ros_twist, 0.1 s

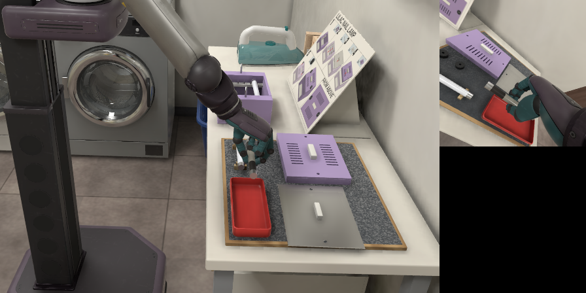R 482 -318 109, 1 0 -100, 100 2 1, 5, tips 15 37 123, 23 57 125, 7 57 125, -10 43 56, -22 42 51. Base. Camera 369 -1260 685, 4 86 -50, 100 -1 5

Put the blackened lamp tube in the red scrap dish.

twist: {linear: {x: -0.013, y: -0.154, z: -0.073}, angular: {x: 0.00, y: 0.00, z: 0.00}}
gripper: {position: 0.000}
thumb: {thumb_x: 0.000, thumb_y: 0.000, thumb_z: 0.000}
index: {index_x: 0.000, index_y: 0.000, index_z: 0.000}
middle: {middle_x: 0.000, middle_y: 0.000, middle_z: 0.000}
ring: {ring_x: 0.000, ring_y: 0.000, ring_z: 0.000}
little: {little_x: 0.000, little_y: 0.000, little_z: 0.000}
cmd_vel: {linear: {x: 0.000, y: 0.000}, angular: {z: 0.00}}
